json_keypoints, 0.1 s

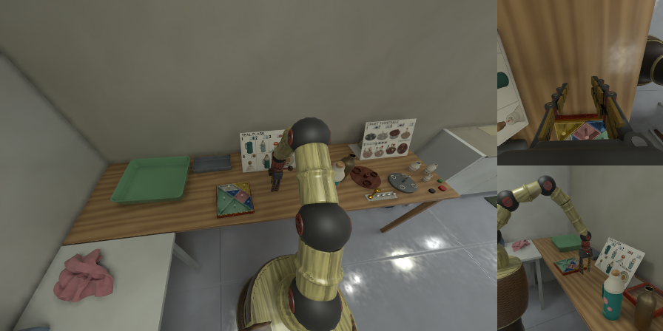R 616 -135 878, 0 0 -100, -99 11 0, 50. Base. Camera 54 166 1780, 64 -15 -75, -23 -97 0
{"arm": {"points": [615.6, -135.7, 997.6, 650.5, -139.2, 877.7, 581.3, -131.8, 877.6]}, "base": [0.0, 0.0, 0.000]}

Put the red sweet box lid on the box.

{"arm": {"points": [616.1, -135.5, 997.3, 650.9, -139.1, 877.4, 581.7, -131.6, 877.3]}, "base": [-2.7, -15.7, 0.000]}
